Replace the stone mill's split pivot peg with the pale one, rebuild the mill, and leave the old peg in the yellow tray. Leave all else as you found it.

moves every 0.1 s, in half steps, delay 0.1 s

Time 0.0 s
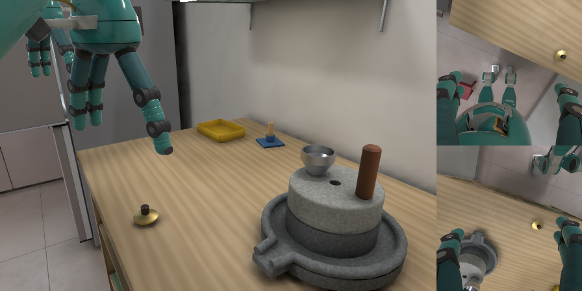C522 R467528333500600500422500562126t500425646i512574647m488574647e462505267 L416521403500600500578500438126t500575645i512426647m488426647e364486452

hold
B501500504
B502501515
B503502530
B505503545
B507504556
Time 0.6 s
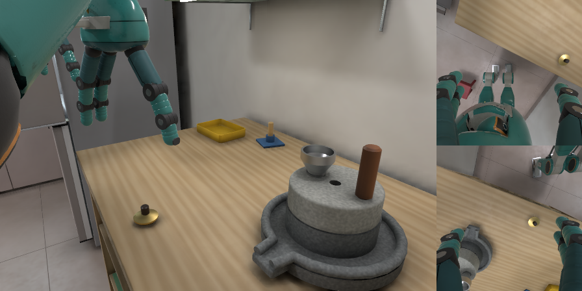C522 R468528341500600500418500558126t500425646i512574647m488574647e465505273 L412521408500600500582500442126t500575645i512426647m488426647e359486453

B508505565
B508505570
B509505573
B509505572
B508505568
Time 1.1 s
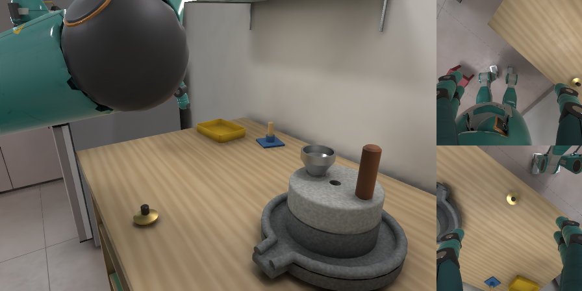C522 R464528378500600500406500535126t500425646i512574647m488574647e479505309 L394521428500600500594500465126t500575645i512426647m488426647e333486459

B507504560
B506503550
B504502536
B502502522
hold
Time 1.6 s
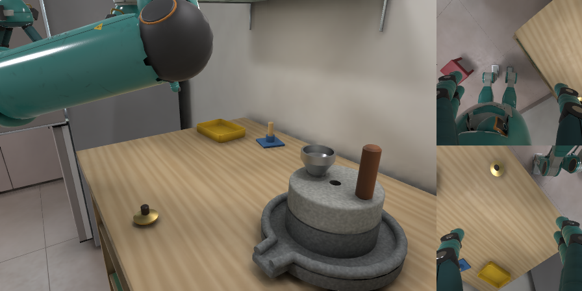C522 R456528404500600500401500517126t500425646i512574647m488574647e484505342 L378521440500600500599500483126t500575645i512426647m488426647e309486458

hold
hold
hold
hold
hold
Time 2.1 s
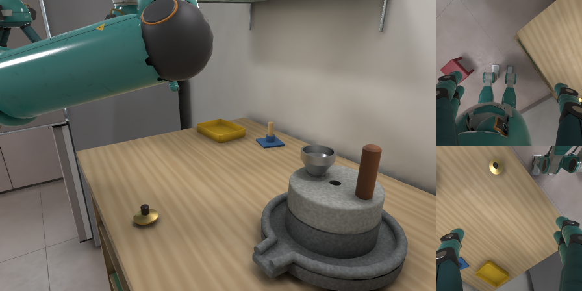C522 R456528404500600500401500516126t500425646i512574647m488574647e484505344 L377521440500600500599500484126t500575645i512426647m488426647e308486457

hold
R525500482499474502500t500501500i500499500m500499500e495502469
R551502465499446506500t500510500i500490500m500490500e487498441
R567504454498430508500t500512500i500488500m500488500e481494428
R574502451499422506500t500511500i500489500m500489500e477492433
R577502450499418506500t500508499i500490499m500490499e475486441
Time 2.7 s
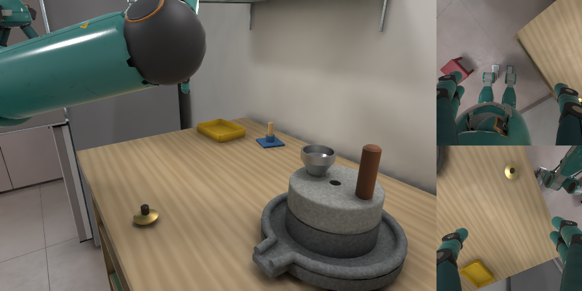C522 R465529398496600499401496484115t500433646i512565647m488565647e481504334 L377521440500600500599500484126t500575645i512426647m488426647e308486457

R575502449496418507500t500506500i500489500m500489500e476480451
R576502448496416507500t500506500i500489500m500489500e475474459
R578504449495414504500t500506500i500488500m500488500e476470467
R579504447493412503500t500507500i500489500m500489500e479474473
R580502445493412500500t500508500i500489500m500489500e483476482
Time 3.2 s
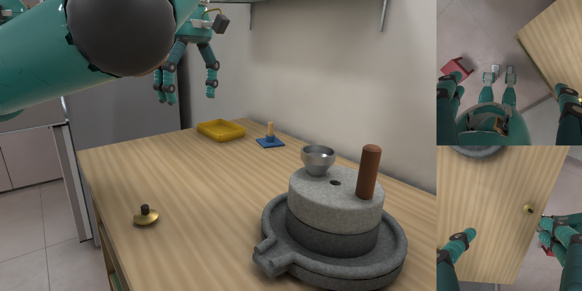C522 R486529384493599491441489420089t500444646i512549647m488549647e475499321 L377521440500600500599500484126t500575645i512426647m488426647e308486458

R582502445491410499500t500508500i500490500m500490500e486484485
R583502443491408499500t500509500i500495500m500495500e491496488
R584504441491406499500t500509500i500496500m500496500e493506484
R584502441490404497500t500509500e490510478
R583500443491404495500t500501500i500496500m500496500
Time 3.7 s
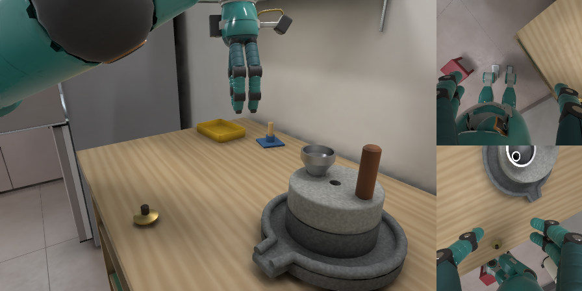C522 R508530368504598482519482404065t500456646i512538647m488538647e471496317 L377521440500600500599500484126t500575645i512426647m488426647e308486457

R583502443492404493500t500511498i500488498m500488498
R586502442492404493500t500503499i500498499m500498499
R586500442493404491500t500513498i500493499m500493499
R584500441497404489500t500499501i500506501m500506501
R575508445498406487500i500505501e493548473
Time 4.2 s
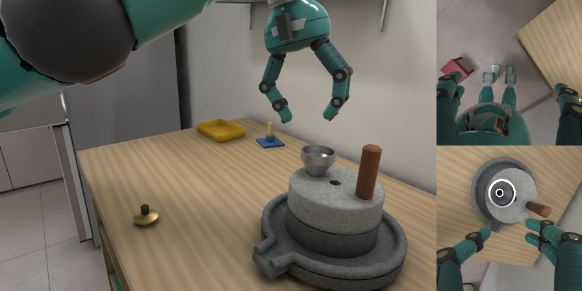C522 R532530352523597487585474455048t500466645i512531646m488531646e468499310 L377521440500600500599500484126t500575645i512426647m488426647e308486458

R562520455497410489500t500495501e500556481
R543534472498424492500
R523540486500444493500
R508526495500470496500
R501508498501490498500
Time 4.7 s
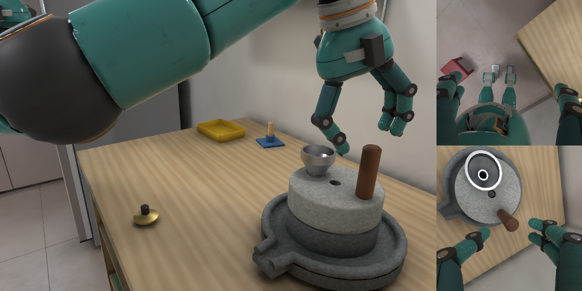C522 R546536342533594508591466522054t500464646i512535647m488535647e467511305 L377521440500600500599500484126t500575645i512426647m488426647e308486458

R501500503
hold
hold
R500504500
R498528499
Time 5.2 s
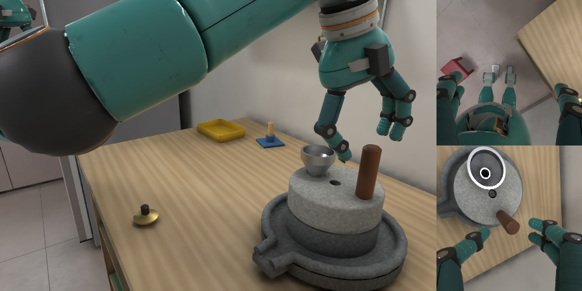C522 R546537342533594510590466526055t500464646i512535647m488535647e466512304 L377521440500600500599500484126t500575645i512426647m488426647e308486457

R498552499
R494560499500502500500
R489552498500506500500
R477532496500516500500
R465512495500528500500e480510479
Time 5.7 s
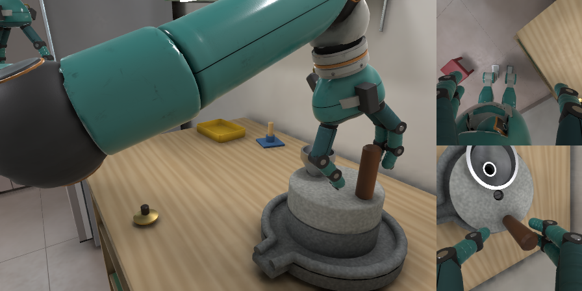C522 R545549342533594509591466525055t500464646i512535647m488535647e464517301 L377521440500600500599500484126t500575645i512426647m488426647e308486457

R459502499500542500500e484502484
R455500505499554502500i500495499m500495499e492494493
R452500513501562503500i500492499m500492499e501488503
R452498522502566501500i500489499m500490499e508486510
R457498533500566500500i500487499m500489499e520486521
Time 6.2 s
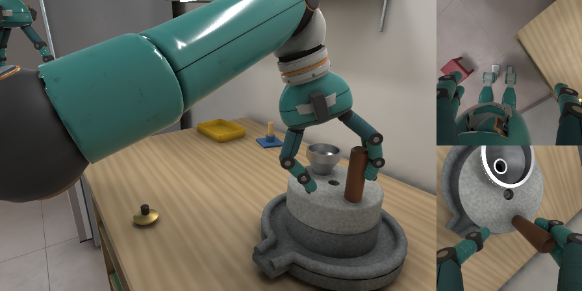C522 R536551342534594495593466486062t500464646i512544647m488542647e462517298 L377521440500600500599500484126t500575645i512426647m488426647e308486458

R463498543500564500500i500486499m500489499
R470498550500562500500i500485499m500489499
R477498554499556502500i500483498m500489499
R486498543500526500500i500483498m500490499
R496498530500492500500i500483498m500492499
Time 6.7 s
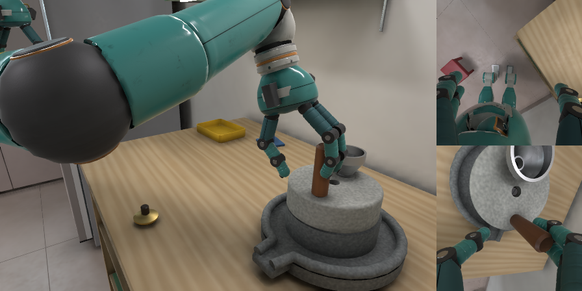C522 R528550350525594476569466436057t500464646i512541647m488536646e469513307 L377521440500600500599500484126t500575645i512426647m488426647e308486457

R502498508500460500500i500487498
R504498500502438501500
R505500496500428500500m500494499
R505500491500426500500i500496499m500495499
R507500488500426500500i500505501
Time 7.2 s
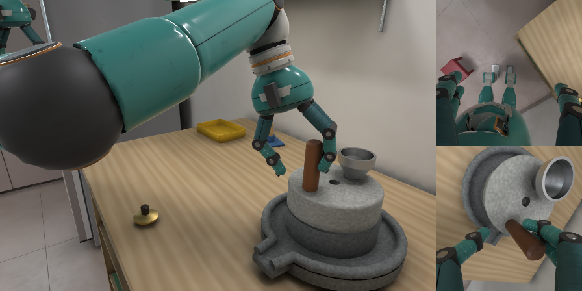C522 R528550352532594486587466464048t500464646i512525645m488533646e465515303 L377521440500600500599500484126t500575645i512426647m488426647e308486457

R509500485500428500500i500510502m500498500e474524473
R509500485500430500500i500510502m500503501e477526477
R509500485500434500500i500507501m500505501e483522482
R507500488500444500500m500505501e491516492
R505500491500460500500
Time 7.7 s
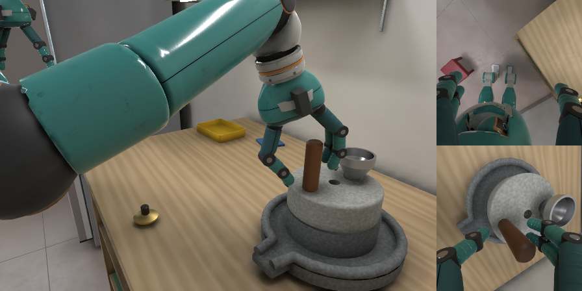C522 R530550349533594509591466524052t500464646i512534647m488532646e459520296 L377521440500600500599500484126t500575645i512426647m488426647e308486458

R501500494500478500500m500502500
hold
R500500500
hold
Rt500504500i500496500m500496500
R498500503500504500500t500512500i500488500m500488500
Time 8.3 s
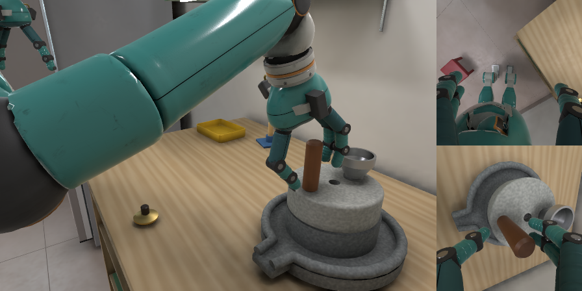C522 R531550348531594515584466541055t500464646i512535647m488535647e458522295 L377521440500600500599500484126t500575645i512426647m488426647e308486457

R498502508t500512500i500488500m500488500
R499502506500502500500t500512500i500488500m500488500
R499500502t500512500i500488500m500488500
Rt500512500i500488500m500488500
Rt500507497i500495498m500495498
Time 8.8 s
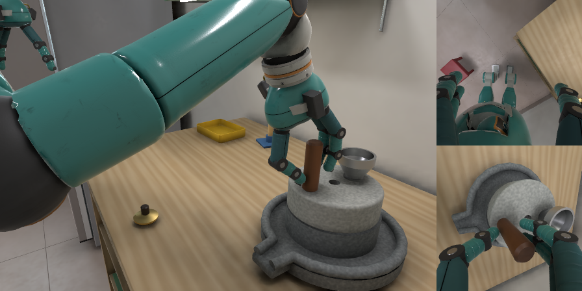C522 R531551349531594514585466540025t500478646i512521647m488521647e458522296 L377521440500600500599500484126t500575645i512426647m488426647e308486457

Rt500515492i500491495m500490495
Rt500524487i500484492m500484492
Rt500525487i500483492m500482492
Rt500525487i500483493m500482492
Rt500527486i500480492m500480491
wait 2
R498498499506500487500
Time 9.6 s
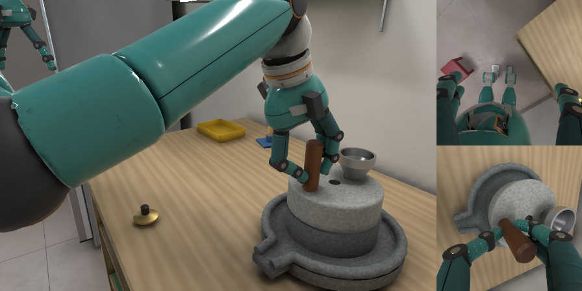C522 R530551349531594514585466540015t500483644i512515645m488515645e458522296 L377521440500600500599500484126t500575645i512426647m488426647e308486457

R497498498510500476500
R495498497512500472500
R496494500514500473500
R498482499509500482500t500525488i500478489m500477489
R498464499
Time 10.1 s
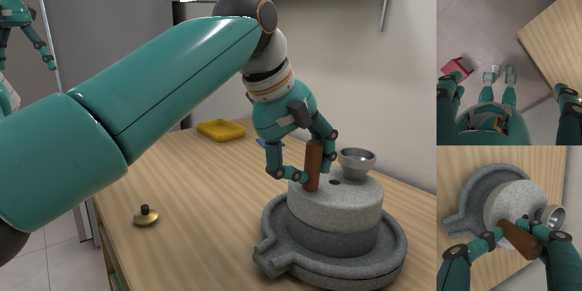C522 R530551349546586521578449536015t500484643i512516647m488517647e451529290 L377521440500600500599500484126t500575645i512426647m488426647e308486457

R497434501t500526487i500479489m500478489
R495412501504500493500
R494400499e508466502
R494410499e509472505
R497442498e502486501
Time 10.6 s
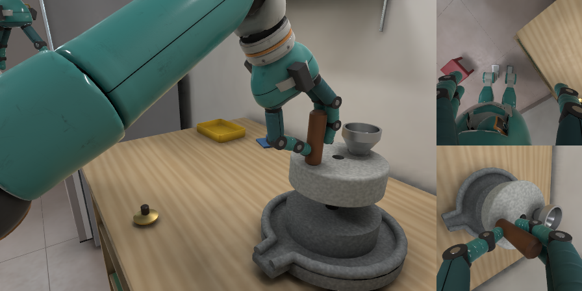C522 R530537349547586522578448536016t500484644i512516647m488517647e453522291 L377521440500600500599500484126t500575645i512426647m488426647e308486457

Re497498498
hold
hold
R485478510502496492500
R469474524502490492500
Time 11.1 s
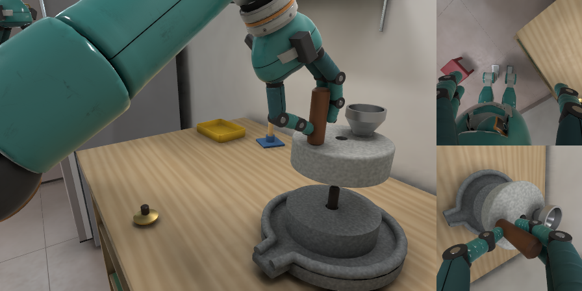C522 R530531348547586522578448536016t500484644i512516647m488517647e454519292 L377521440500600500599500484126t500575645i512426647m488426647e308486457

R446486542504480493500
R430506558503472495500
R424518564503468495500
R426522565503468495500
R427522563503468495500
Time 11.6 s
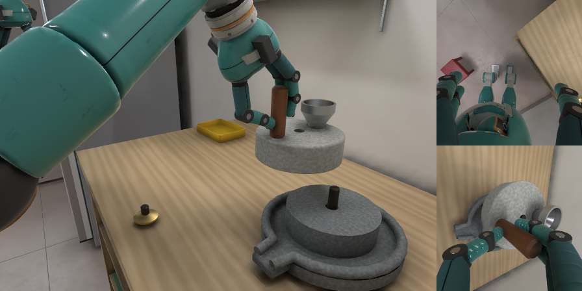C522 R516534361542585530569448550016t500484644i512516646m488517647e453522291 L377521440500600500599500484126t500575645i512426647m488426647e308486457

R428524562506468494500
R435534557506468494500
R444548546505470496500
R460560532505482496500
R473564521
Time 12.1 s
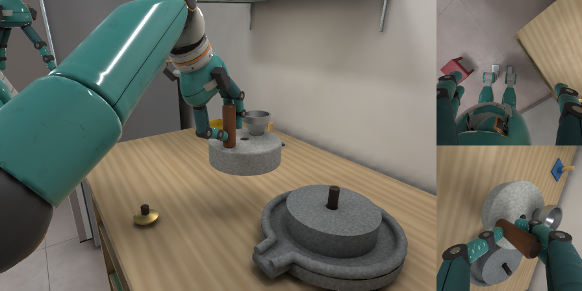C522 R499545377532585541552448568016t500484644i512516646m488517647e453530292 L377521440500600500599500484126t500575645i512426647m488426647e308486457

R484558511
R491548504
R496524500
hold
hold
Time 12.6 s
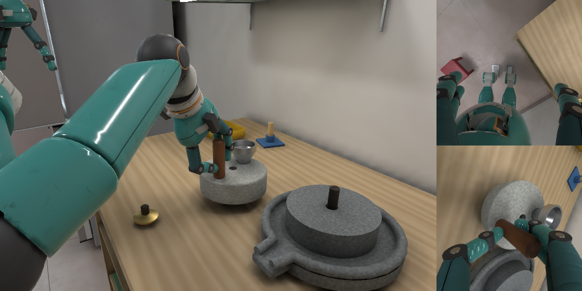C522 R495562380530586542550448569016t500484644i512515646m488517647e450539292 L377521440500600500599500484126t500575645i512426647m488426647e308486457

R497488498
R497492498
R497506498
R497520498508500495500
R498524496
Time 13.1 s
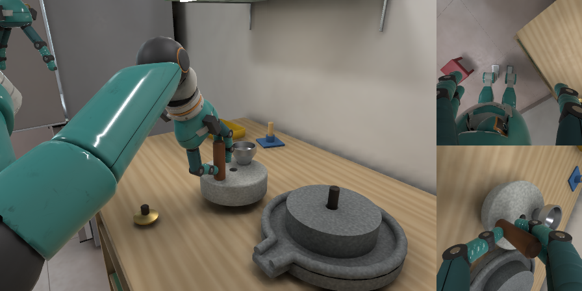C522 R495563380531585542550448569016t500484644i512515646m488517647e450540291 L377521440500600500599500484126t500575645i512426647m488426647e308486457

R498518496508500495500
R497506498
hold
hold
hold
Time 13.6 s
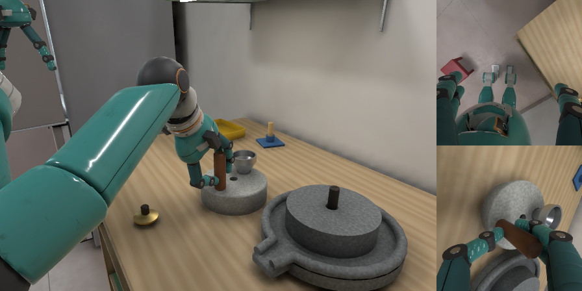C522 R495568380531584544550446568016t500484643i512516646m488518647e447544291 L377521440500600500599500484126t500575645i512426647m488426647e308486457

R499506502495500504500t500520491i500484493m500482492
R499504502487500511500t500507498i500494498m500493498
R500500504480500514500t500499500i500501500m500501500
R500492504479500515500t500498500i500502500m500502500
R499476502486500512500t500497500i500504500m500504500
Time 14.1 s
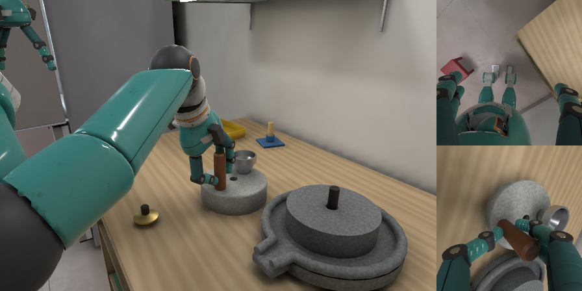C522 R495568380524591533554459574018t500482644i512516646m488519647e454538294 L377521440500600500599500484126t500575645i512426647m488426647e308486457

R501456498490500508500t500497500i500505500m500504500
R509436493t500485501i500514501m500512500
R520426491499504502500t500487502i500513501m500512500
R536436479503522507500t500489501i500511500
R552456468509542512500m500504500
